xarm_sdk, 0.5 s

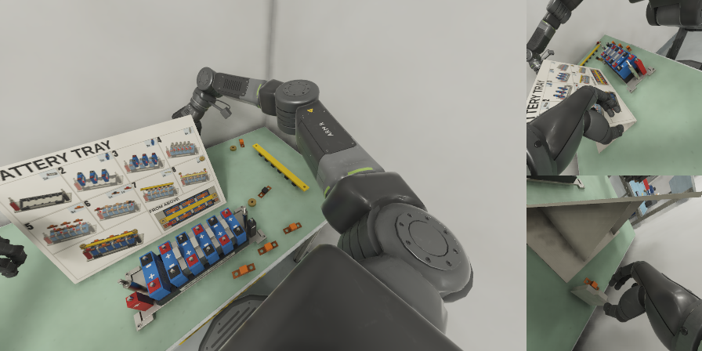R 659 -224 118, 31 2 -95, -5 100 0, 34, tips 15 22 124, 24 71 126, 7 72 125, -10 40 66, -21 39 59. L 459 238 155, 0 0 -100, 26 97 0, 23, tips 15 -28 124, 24 -66 125, 6 -65 125, -10 -40 66, -21 -39 59. Base. Head -42 45. Camera 86 -54 530, 48 -47 -74, -67 -74 5
right.set_servo_cartesian([658.8, -224.2, 117.8, 179.9, 18.1, -177.3])
right.set_gripper_position(300)
right.move_thumb(14.9, 22.4, 124.4)
right.move_index(23.8, 71.0, 125.5)
right.move_middle(6.7, 71.6, 125.2)
right.move_ring(-9.6, 39.8, 66.2)
right.move_little(-21.1, 39.4, 59.3)
left.set_servo_cartesian([458.6, 237.7, 154.7, -179.9, -0.3, 164.9])
left.set_gripper_position(200)
left.move_thumb(14.9, -28.1, 124.3)
left.move_index(23.6, -65.9, 125.3)
left.move_middle(6.1, -65.4, 124.9)
left.move_ring(-9.7, -40.1, 66.1)
left.move_little(-21.3, -39.0, 59.4)
base.move(0.0, 0.0, 0.0)
head.move(-41.9, 45.1)

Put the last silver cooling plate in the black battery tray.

right.set_servo_cartesian([658.9, -225.6, 89.3, 179.6, 18.4, -177.9])
right.set_gripper_position(198)
right.move_thumb(14.9, 27.4, 124.4)
right.move_index(23.9, 64.0, 125.6)
right.move_middle(6.7, 66.6, 125.2)
right.move_ring(-9.7, 39.9, 65.9)
right.move_little(-21.0, 39.1, 58.9)
left.set_servo_cartesian([458.6, 237.4, 154.9, -180.0, -0.2, 164.9])
left.set_gripper_position(198)
left.move_thumb(15.0, -28.0, 124.3)
left.move_index(23.6, -66.3, 125.3)
left.move_middle(6.1, -65.0, 124.9)
left.move_ring(-9.7, -40.2, 65.8)
left.move_little(-20.9, -39.1, 59.2)
base.move(0.1, 0.0, 0.0)
head.move(-41.8, 45.1)
